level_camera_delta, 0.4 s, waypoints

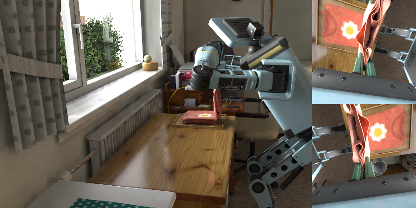R 352 356 1846, 4 99 -14, -97 7 24, 8. L 318 354 1719, 10 99 12, 96 -7 -26, 7. Base. Camera 586, -1 25 97, 100 5 0

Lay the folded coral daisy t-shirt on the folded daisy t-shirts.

R498510500498500494498 L498510500499500494499
